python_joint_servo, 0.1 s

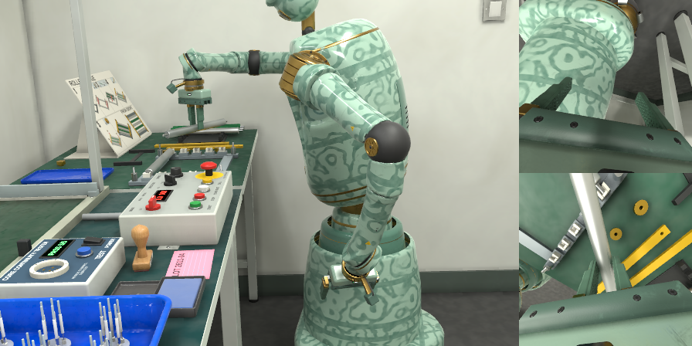R joints 107 33 -85 98 129 -116 39, 551 -142 856, 0 0 -100, 91 -43 0, 24. L joints -49 43 -19 96 141 -21 30, 28 258 485, 23 -59 -78, 93 37 -1, 110. Torso joints 166. Base. Camera -80 1602 1165, 23 -94 -25, -97 -22 -4
right.servo_j([1.865, 0.584, -1.488, 1.718, 2.249, -2.022, 0.675])
right.gripper.move(0.024)
left.servo_j([-0.848, 0.758, -0.325, 1.679, 2.462, -0.370, 0.529])
left.gripper.move(0.110)
torso.move(0.166)
base.move(0.000, 0.000, 0.000)

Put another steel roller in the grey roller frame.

right.servo_j([1.857, 0.440, -1.477, 1.705, 2.250, -2.035, 0.578])
right.gripper.move(0.015)
left.servo_j([-0.848, 0.757, -0.325, 1.679, 2.462, -0.371, 0.528])
